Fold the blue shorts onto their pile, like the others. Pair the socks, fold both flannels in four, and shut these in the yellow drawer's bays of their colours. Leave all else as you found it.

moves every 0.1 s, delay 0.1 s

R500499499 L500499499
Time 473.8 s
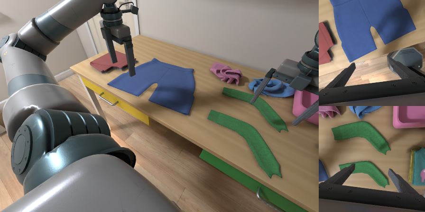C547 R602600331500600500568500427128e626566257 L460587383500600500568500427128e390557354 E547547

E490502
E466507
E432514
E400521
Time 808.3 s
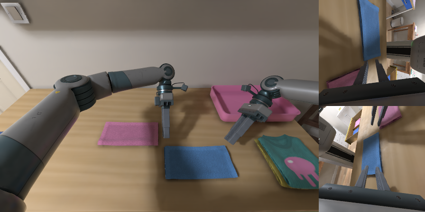C542 R569623330444571457516560578028e649549290 L505623336503572431514431429027e431567339 E500542

R490485496508510483500 L481487508512486511500
R489485495508511484504 L478488508512486511504
R489486494508511484500 L476488509512486511500
R488488494508511484504 L475489509512486510504
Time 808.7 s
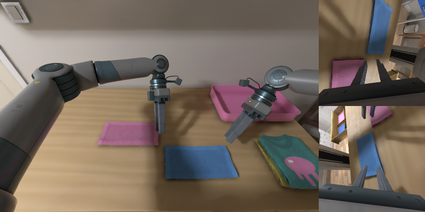C542 R566618329455585472538546580036e651541286 L498619339503582443536446424035e421558338 E500542

R488490493508510484500 L476492509512486510500
R487492492507511484503e489473508 L477495508512486510503
R488495492505513486500 L479497507511485509500
R488498493503515489503 L480499507510483508504
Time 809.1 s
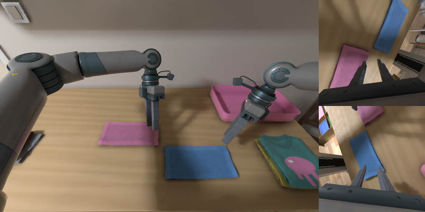C542 R562616327470594485557530577043e648532287 L491617343502590456555463425042e412550336 E500542

R488500493502516491500 L481500507509482506500e477486492
R486500493501517492504 L481501508508481505503e478487492
R486500493500518493500e487490514 L481501507508481504500
R485500493500519494503 L482502506508481504503
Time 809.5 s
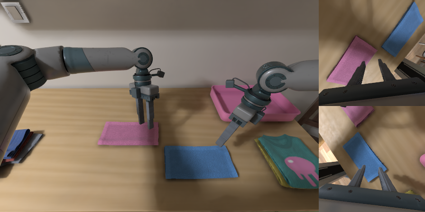C542 R557616325478597492574522564050e644527291 L484618345504594466573474437049e404545333 E500542

R484501493500519494500 L483502506508481504500
R483502492500519494503 L483503506508480504503
R482503492500518493500 L482503506508480504500
R482505492500518493503 L482502506509481504504
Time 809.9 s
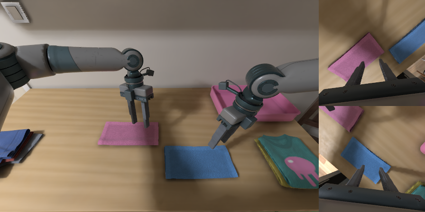C542 R552617322484599497588516544056e638522297 L478619348506597477588484455055e396542330 E500542

R481505492500518493500 L481503505509481505500
R481506491500519494504 L481505505508481505503
R481508492500519494500e465486526 L482506505508481504500
R482509492500518494500 L483507506508481504500e489494493
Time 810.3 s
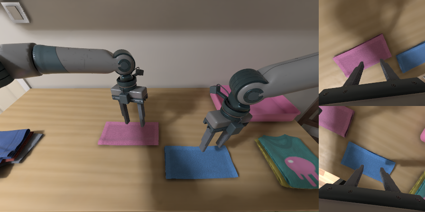C542 R545620320492600499597508523063e627517306 L472621350504599489597493476062e391540326 E500542

R482510492500517494500 L484508505508482504500e491494494
R483510493500515495504 L485508504507484503504
R486509494500512496500 L489506502505488503500
R490507496500508497500 L492505501504491502500
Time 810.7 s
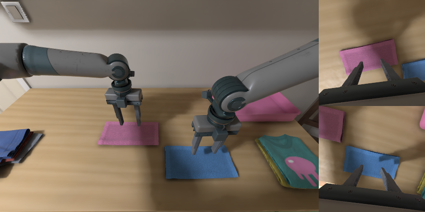C542 R540623317499600500600501504067e614514314 L467624352502600498600498495066e388538324 E500542

R494504497500505499500
L498501500
hold
L500499499
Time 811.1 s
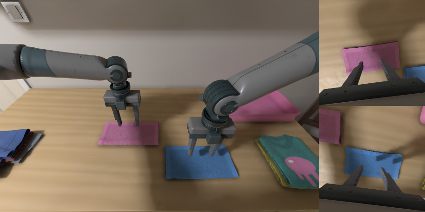C542 R538624317500600500600500500067e611514316 L466624352501600500600499499066e387538324 E500542

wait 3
R501499499
L501499499
hold
hold
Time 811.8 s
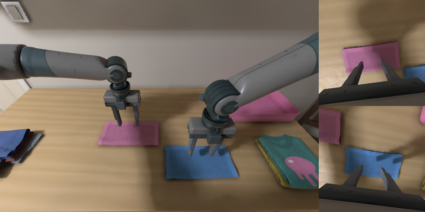C542 R538624317500600500600500500067e612514316 L466624352501600500600499499066e387538324 E500542

hold
R500503499 L500503499
R501508499500499499500 L500507500
R501514500 L500513500
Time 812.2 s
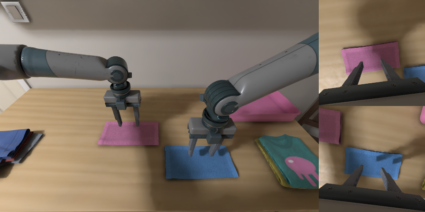C542 R538625317500600500600500500067e612515316 L466626352501600500600499499066e387539324 E500542

R501517501 L499516500
R501519500500499500500e503523509 L499519499
R501519500e507530508 L499520499
R502518500500499500500e507528507 L500519499500499501500
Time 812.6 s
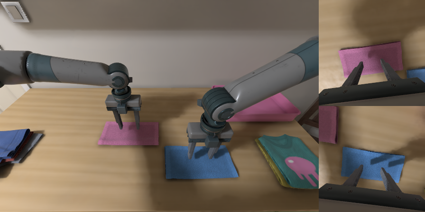C542 R539632317501600500600499501067e612522319 L466632353501600500600499499066e388543325 E500542

R501516500500499500500 L500517499
R501512500 L500512499
R500509499 L499508498
R500505499 L499504499
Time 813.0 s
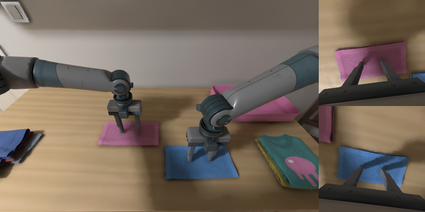C542 R539637317501600500600499502067e612527321 L465637352500600500600500500066e388546326 E500542

L500501499
hold
L500499499
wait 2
R500500499 L500501499
R500502499 L500502499
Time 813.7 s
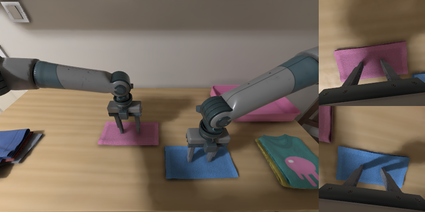C542 R539638318501600500600499502067e612528321 L465638352500600500600500500066e388546326 E500542

R500503499 L500503499
R500503499500499500497 L500503499
R500503499500499500509 L500504499
R500503499
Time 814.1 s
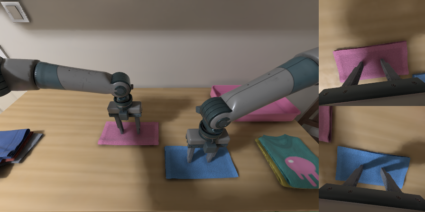C542 R539639318501600500600499503065e612529322 L465639353500600500600500500066e388547326 E500542

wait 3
R500502499
L500503499
hold
hold
R500502499500500500490 L500502499500500500490
R500502499500500500490
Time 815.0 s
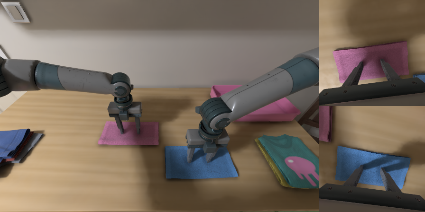C542 R539639318500600500600500503056e612529322 L465639353500600500600500500062e389547326 E500542

L500503499
hold
R500503499500500500490 L500502499500500500490
R500502499500500500490 L500502499500500500490
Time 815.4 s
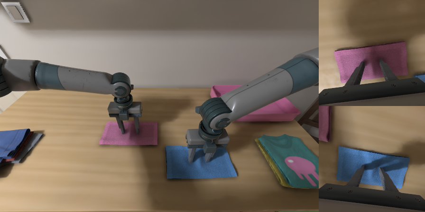C542 R539639318500600500600500503049e612529322 L466639353500600500600500500048e389547326 E500542

hold
R501502499500501500503 L499503499
R501503499500501500492 L499503499500500500490
R501502499500500500490 L499503499500500500490
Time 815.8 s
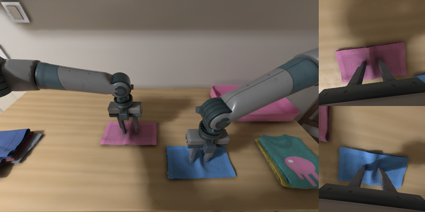C542 R539639318500600500600500503039e612529322 L465639353500600500600500500038e388547326 E500542

R500502499 L500503498499500500503
hold
R500503499500500500490 L500502498500500500490
R500502499500500500490 L499502499500500500490
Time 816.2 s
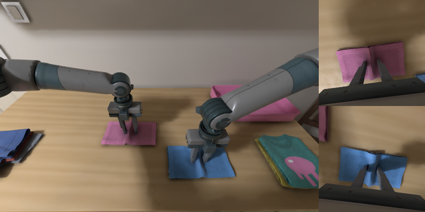C542 R539639318500600500600500503031e612529322 L466639353500600500600500500032e388547326 E500542

L499503499
R501502499500500500503
R501503499500500500492 L499503499500500500490
R500502499499500499490 L499502499500500500490
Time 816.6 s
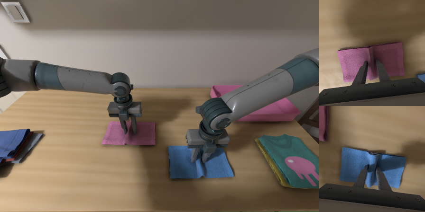C542 R539639318500600500600500503031e613529322 L466639353500600500600500500030e388547326 E500542

R500502499499500499490 L499503499500500500490
hold
R500503499500500500490 L500503498500500501492
R501503499500500500490
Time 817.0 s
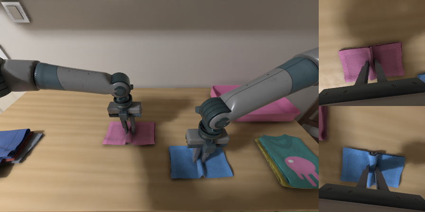C542 R539639318501600500600499503017e612529322 L465639353500600500600500500015e388547326 E500542

hold
R500502499 L500502499499500500500
R500502499500501500492 L500502499499500500492
L500503499499500500492
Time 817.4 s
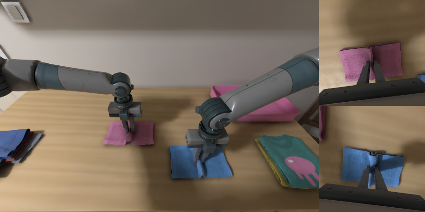C542 R539639318501600500600499503015e612529322 L465639353500600500600500500010e389547326 E500542

L500503498500500500500
hold
R500503499500500500492 L500503499500500500495
hold
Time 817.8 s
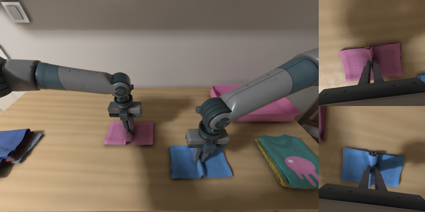C542 R539639318501600500600499502014e612529322 L466639353500600500600500500009e389547326 E500542

R500502499
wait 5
R500498499 L499498499
R500493499 L499493499
R500487499 L498486498
R500481500 L499480498
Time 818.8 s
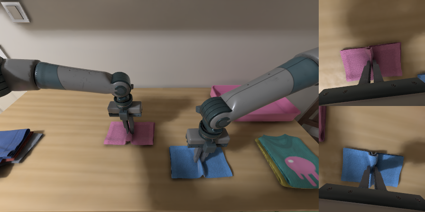C542 R539638318501600500600499502014e613528321 L465638353500600500600500500009e388546326 E500542

R499477500 L499476498
R499476501 L500474498
R499477501 L500475498
R499477501 L500476499500501499500
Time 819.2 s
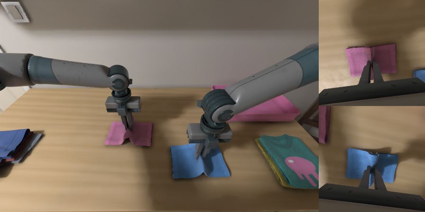C542 R539630318500600500600500502014e614522318 L465630352500600500600500500009e387542325 E500542

R499476501e502483492 L499476499e498486497
R499475500e503483491 L498477498
R499475501500501500500e504484491 L499476498
R500476501e504487491 L500477497
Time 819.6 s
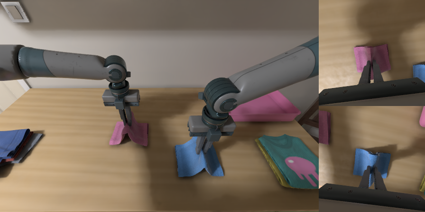C542 R539621319500600500600500502014e615516315 L465621352501600500600499499009e386537323 E500542

R500476502e504487492 L500476496
R500477502e503488492 L500476494
R498477503e502488493 L500476492
R498477504e501490493 L500477492
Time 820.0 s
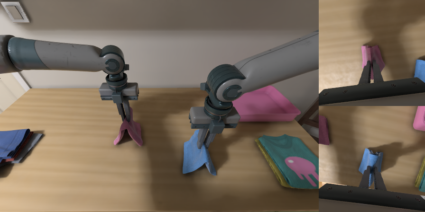C542 R539613320500600500600500501014e616512312 L465613351501600500600499499009e385532321 E500542

R498477504e501490494 L500477491
R498478504500501500500e501490494 L501477491
R497479504 L501478490
R498482504 L500482490
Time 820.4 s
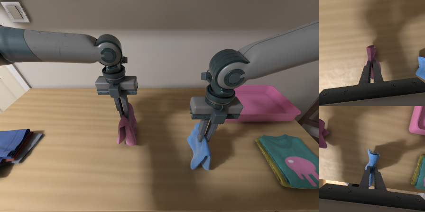C542 R538606321500600500600500501014e616508309 L465605348501600500600499499009e385527320 E500542

R498486503 L499486493
R498489503 L500490495
L500493497
hold
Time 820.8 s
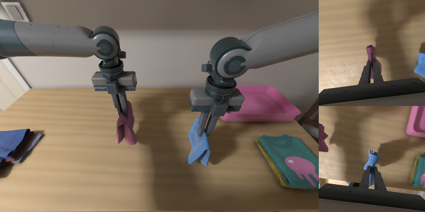C542 R537601323500600500600500500014e616506308 L465601346501600500600499499009e384525319 E500542

R500499499
hold
hold
hold
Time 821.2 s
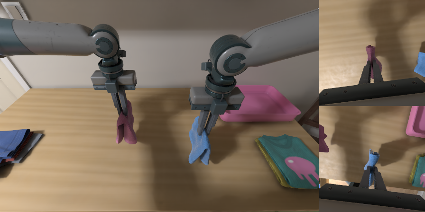C542 R537601323500600500600500500014e616506308 L465600346501600500600499499009e384525319 E500542

hold
hold
hold
hold
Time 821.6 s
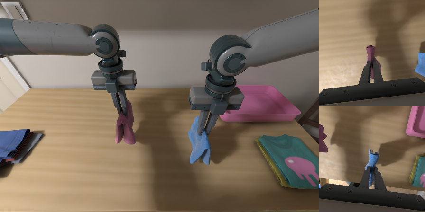C542 R537601323500600500600500500014e616506308 L465600346501600500600499499009e384525319 E500542

hold
hold
hold
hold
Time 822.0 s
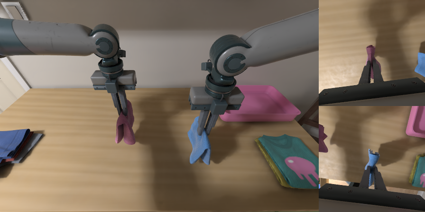C542 R537601323500600500600500500014e616506308 L465600346501600500600499499009e384525319 E500542

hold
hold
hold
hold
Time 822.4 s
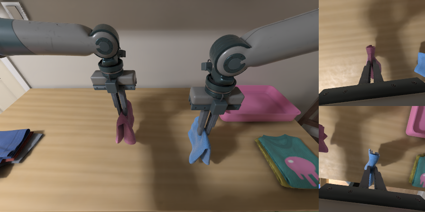C542 R537601323500600500600500500014e616506308 L465600346501600500600499499009e384525319 E500542

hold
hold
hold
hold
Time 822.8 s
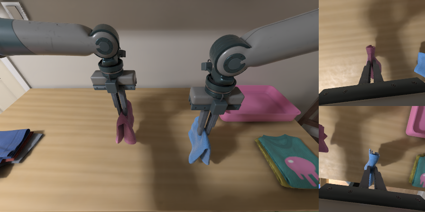C542 R537601323500600500600500500014e616506308 L465600346501600500600499499009e384525319 E500542

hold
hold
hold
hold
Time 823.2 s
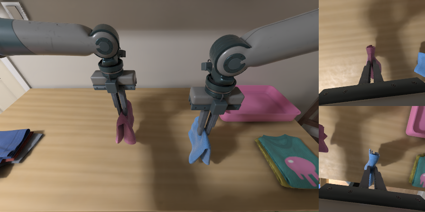C542 R537601323500600500600500500014e616506308 L465600346501600500600499499009e384525319 E500542

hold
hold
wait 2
B494503500
B483509500
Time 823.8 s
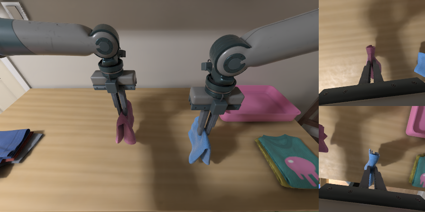C543 R537601323500600499600500500014e616506308 L465601345500600499600500499009e384525318 E500542

B471515500
B460520500
B452525501
B448527501
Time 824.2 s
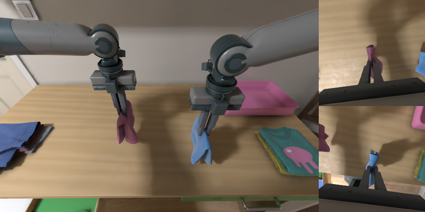C542 R537600323500600500600500501014e617506311 L465600345500600500600500499009e385525321 E500542

B447528501
B448527500
B453524500
B461520501
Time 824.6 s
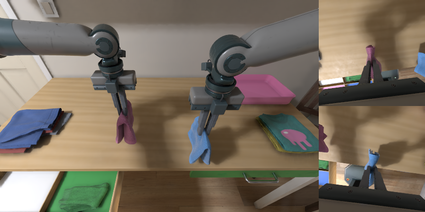C542 R537600323500600500600500500014e617506309 L465600346501600500600499499009e385525319 E500542

B472515501
B484508500
B494503500
B497505500
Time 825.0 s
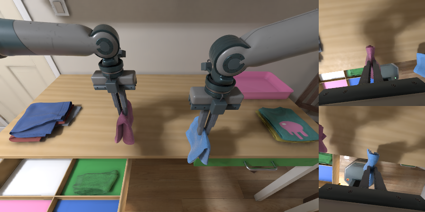C542 R537601324500600500600500500014e616506309 L465601346501600500600499499009e385526319 E500542

B493512500
R498497496500500500500 B487520500
B482527500
B478533500
